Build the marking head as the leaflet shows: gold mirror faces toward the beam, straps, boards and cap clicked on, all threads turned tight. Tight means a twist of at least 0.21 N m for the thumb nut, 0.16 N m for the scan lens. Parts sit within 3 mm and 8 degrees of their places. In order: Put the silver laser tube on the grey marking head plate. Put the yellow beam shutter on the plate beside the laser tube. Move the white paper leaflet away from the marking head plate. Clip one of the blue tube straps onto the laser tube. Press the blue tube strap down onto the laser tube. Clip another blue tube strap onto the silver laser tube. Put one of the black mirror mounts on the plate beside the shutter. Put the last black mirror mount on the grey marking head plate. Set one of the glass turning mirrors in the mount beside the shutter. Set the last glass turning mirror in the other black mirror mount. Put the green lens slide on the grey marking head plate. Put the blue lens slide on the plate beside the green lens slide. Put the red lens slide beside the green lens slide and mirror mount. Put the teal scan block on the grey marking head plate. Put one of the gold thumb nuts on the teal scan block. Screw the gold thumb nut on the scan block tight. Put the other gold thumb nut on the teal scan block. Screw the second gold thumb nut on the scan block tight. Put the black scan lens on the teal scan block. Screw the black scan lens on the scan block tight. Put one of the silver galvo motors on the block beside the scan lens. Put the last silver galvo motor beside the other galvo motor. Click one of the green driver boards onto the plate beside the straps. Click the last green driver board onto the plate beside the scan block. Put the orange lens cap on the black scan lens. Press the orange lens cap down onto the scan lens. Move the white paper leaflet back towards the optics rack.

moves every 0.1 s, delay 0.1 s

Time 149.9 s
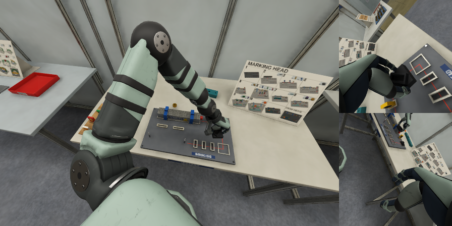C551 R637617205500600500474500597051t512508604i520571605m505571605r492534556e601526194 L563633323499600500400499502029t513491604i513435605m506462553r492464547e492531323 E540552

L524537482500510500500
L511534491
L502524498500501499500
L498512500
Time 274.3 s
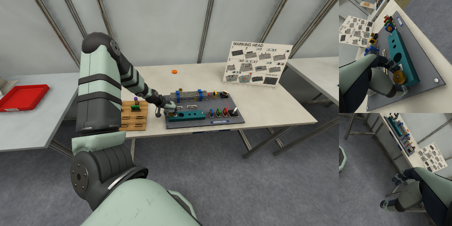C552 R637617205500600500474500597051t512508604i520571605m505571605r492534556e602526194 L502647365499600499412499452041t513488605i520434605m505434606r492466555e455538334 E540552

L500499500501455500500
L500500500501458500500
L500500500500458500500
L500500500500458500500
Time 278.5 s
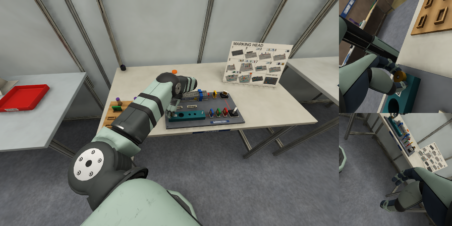C552 R637617205500600500474500597051t512508604i520571605m505571605r492534556e602526193 L502647365500600500548500588022t514479604i520444605m506444605r492466550e499567333 E540552

L499500499500559500500t499481494i499510497m500511496r500499498
L499499499500560500500t500478493i499511497m500512496
L499499499500559500500t500477492m500512495
L499500499500559500500r500499499
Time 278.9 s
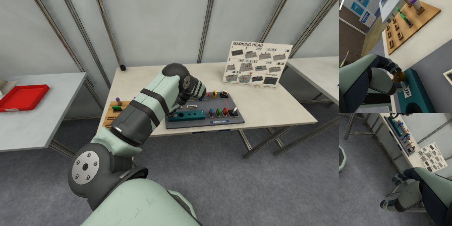C552 R637617205500600500474500597051t512508604i520571605m505571605r492534556e601526193 L502647365500600500597500523022t514479604i520445605m505445605r492465548e504554327 E540552

L499500499500559500500
L499499499500559500500
L499500499500559500500e496476489
L499500499500559499500
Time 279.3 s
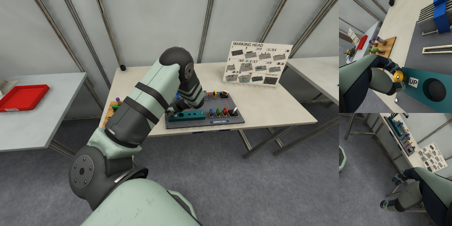C551 R637617205500600500474500597051t512508604i520571605m505571605r492534556e601526194 L502647365499600500581501441021t514478604i521445605m506444605r492464547e504541322 E540552

L499500499500559499500
L499500499500556500500
L499500499500550500500
L500500499500545499500
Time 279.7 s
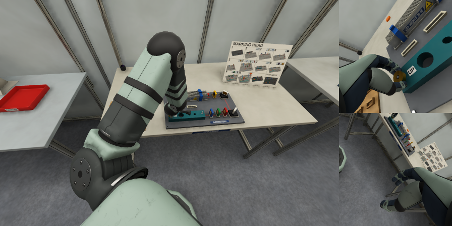C552 R637617205500600500474500597051t512508604i520571605m505571605r492534556e602526194 L502647365499600500509501400021t513478604i521444605m506444605r492464547e496533322 E540552

L500500499499542499500
L499500499499542500500t500486496i498508498m499510496
L499500499500543500500t501486496
L500500499500548500500t501484495m500511496
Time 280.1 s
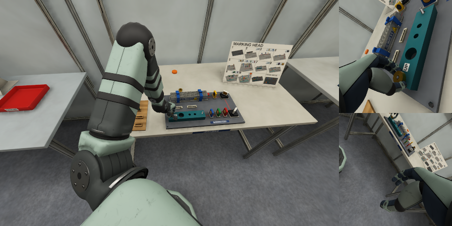C552 R637617205500600500474500597051t512508604i520571605m505571605r492534556e602526193 L503647365499600500449500414021t512478604i521445605m505444605r492464547e478532329 E540552

L500500500500555500500t501481494i498509497m500511496
L500500500500559499500
L500500500500560499500
L500500500500560500500t502478493i499509497m500511496
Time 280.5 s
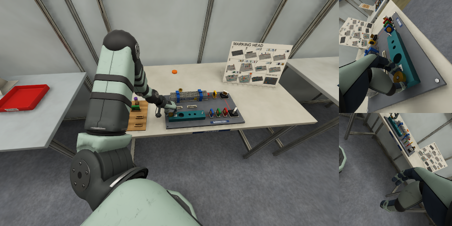C551 R637617205500600500474500597051t512508604i520571605m505571605r492534556e602526194 L503648365500600500404500474021t513479604i520446605m505445605r492464547e468538334 E540552

L501500500500560500500t502477492i499510497m500512496
L501500499500559500500t501477492
L501500499500559500500
L501500499500559500500
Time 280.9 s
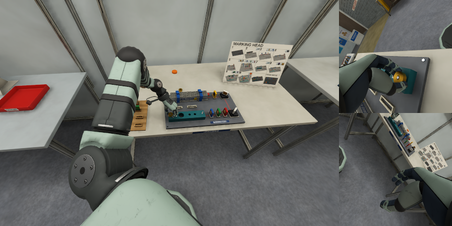C552 R637617205500600500474500597051t512508604i520571605m505571605r492534556e602526193 L502648365500600500418500557021t514479604i520446605m505445605r492464547e471551339 E540552

L501500500500559500500
L501500500500559500500
L501500499501559500500
L501501499501559500500e536513491
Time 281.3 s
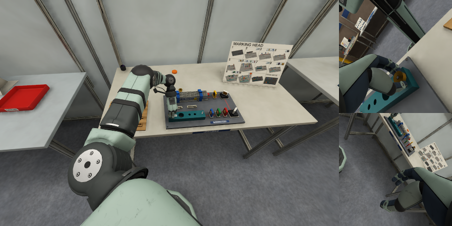C552 R637617205500600500474500597051t512508604i520571605m505571605r492534556e602526193 L502648365501600500491500600021t514478604i520445605m505445606r492464547e477567341 E540552

L501501498500558501500e546502485
L501500498500549501500e547499482
L501501499500537500500e542500480
L501500499500521500500
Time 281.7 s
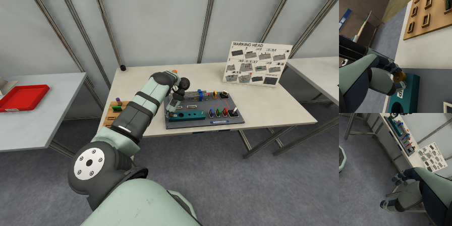C552 R637617205500600500474500597051t512508604i520571605m505571605r492534556e602526193 L502648365500600500566500575021t514478604i520445605m505445606r492464547e494569336 E540552

L501500498501508500500
hold
Lt499480494i498510497
Lt499483495i498508498m500510496
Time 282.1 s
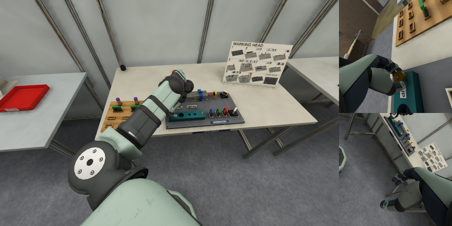C552 R637617205500600500474500597051t512508604i520571605m505571605r492534556e602526193 L502648365499600500579501561021t514478604i520445605m505445606r492464547e501570332 E540552

Lt499493498i499503499m500504498
L500500498500499499500t500500499i501500500m499500500e501497499
Lt500501500m500499500e503495498
L501500498i500499500
